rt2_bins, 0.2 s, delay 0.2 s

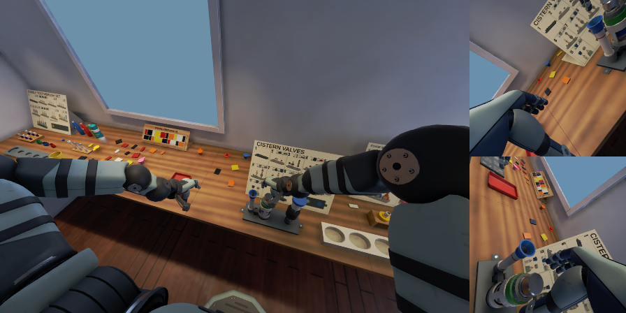R 510 -13 197, 0 0 -100, 79 61 0, 74, tips 13 -4 105, 18 82 105, 3 82 105, -10 83 102. L 416 288 191, 0 -1 -100, -100 9 0, 81, tips 13 10 103, 18 -89 104, 3 -89 105, -11 -90 102. Base. Head 16 44. Camera 133 25 750, 69 20 -70, 28 -96 0

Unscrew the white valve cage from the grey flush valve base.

0 128 128 117 129 127 102 22 128 128 128 128 128 128 128 128 128 128 128 128 128 128 128 128 128 128 0 128 128 128 128 128 128 128 128 128 128 128 128 128 128 128 128 128
